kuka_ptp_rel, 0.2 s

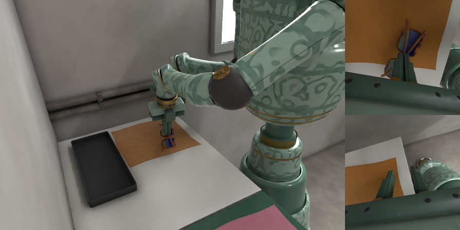R joints -4 7 -12 117 42 -138 -40, 317 -259 57, 5 -25 -97, -98 -21 0, 34. L joints 61 3 -91 77 84 -84 17, 399 -71 67, 1 -16 -99, -99 -10 0, 1. Torso joints 409. Base. Camera 529 691 548, -17 -86 -48, -97 22 -4

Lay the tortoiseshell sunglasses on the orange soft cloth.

R: PTP_REL {A1 -0.17, A2 0.44, A3 0.07, A4 -0.06, A5 0.06, A6 0.52, A7 -0.18}
L: PTP_REL {A1 -0.42, A2 -6.77, A3 0.66, A4 -8.80, A5 -2.28, A6 0.44, A7 11.32}
L: GRIP(0.0)
